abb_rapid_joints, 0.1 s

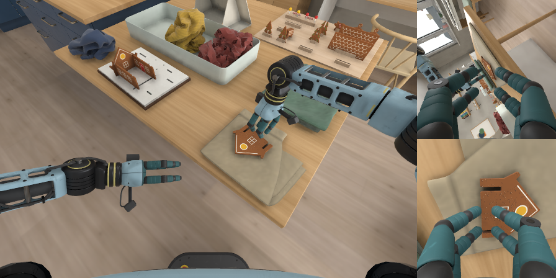R joints 78 37 -90 79 -93 81 92, 528 -176 56, -7 8 -99, -63 77 10, 14, tips 18 -15 131, 19 15 131, -19 15 131, -19 -15 131. L joints 57 77 -100 123 -12 21 35, 358 96 87, 22 -91 -35, 35 41 -84, 24, tips 18 20 131, 19 -20 131, -19 -20 131, -19 20 131. Torso joints 731. Base. Head 0 55. Camera 126 1 580, 57 0 -82, 0 -100 0
T_ROB_R: MoveAbsJ [77.8,36.6,-90.1,78.7,-92.5,80.5,92.5], vmax, fine, tool0;
T_ROB_R: g_MoveTo 13.6;
T_ROB_R: Set_thumb [18.4,-14.8,131.0];
T_ROB_R: Set_index [18.6,15.0,130.9];
T_ROB_R: Set_middle [-18.6,15.2,130.7];
T_ROB_R: Set_ring [-18.6,-14.9,130.7];
T_ROB_L: MoveAbsJ [57.0,76.9,-99.6,123.3,-12.3,20.8,35.1], vmax, fine, tool0;
T_ROB_L: g_MoveTo 24.0;
T_ROB_L: Set_thumb [18.5,20.1,131.0];
T_ROB_L: Set_index [18.6,-20.1,130.7];
T_ROB_L: Set_middle [-18.6,-20.1,130.6];
T_ROB_L: Set_ring [-18.6,20.3,130.7];
Set_torso [731.1];
Set_base [0.0,0.0,0.0];
Set_head [0.0,55.1];

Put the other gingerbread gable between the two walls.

T_ROB_R: g_MoveTo 13.8;
T_ROB_R: Set_thumb [18.4,-14.9,130.9];
T_ROB_R: Set_index [18.6,15.1,130.8];
T_ROB_R: Set_middle [-18.6,15.3,130.7];
T_ROB_R: Set_ring [-18.6,-14.6,130.6];
T_ROB_L: MoveAbsJ [34.6,73.9,-85.2,121.4,13.9,20.0,9.3], vmax, fine, tool0;
T_ROB_L: g_MoveTo 23.8;
T_ROB_L: Set_index [18.6,-20.0,130.7];
T_ROB_L: Set_middle [-18.6,-19.9,130.7];
T_ROB_L: Set_ring [-18.6,20.5,130.6];
Set_base [0.0,-0.1,0.0];
Set_head [-0.1,55.0];
